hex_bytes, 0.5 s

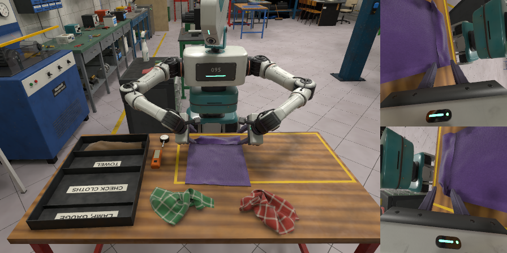R 1 641 928, 33 72 61, -4 66 -75, 46. L 225 640 913, -24 72 65, 5 -65 75, 45. Base. Camera 1535, -1 53 85, 100 2 0

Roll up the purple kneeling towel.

88D79E86B40585B6C19508B4880880BE784E934945800800800
